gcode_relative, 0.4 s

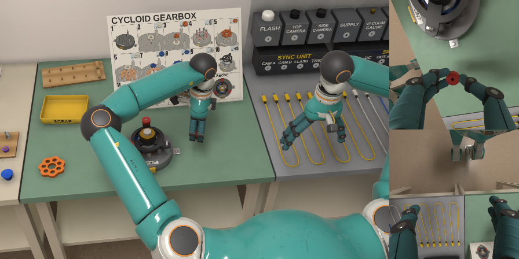R 346 -136 206, 0 0 -100, 0 100 0, 126, tips 0 -75 146, 12 74 147, -12 74 147. L 508 130 89, -3 1 -100, 96 -29 -3, 16, tips 0 16 145, 12 -16 146, -12 -17 146. Base. Camera -418 302 1081, 68 -12 -72, -13 -99 4

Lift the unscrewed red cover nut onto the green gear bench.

T2 G91 G1 X1.1 Y-3.8 Z-49.9 A0.4 B0.1 C-28.0 S1.0
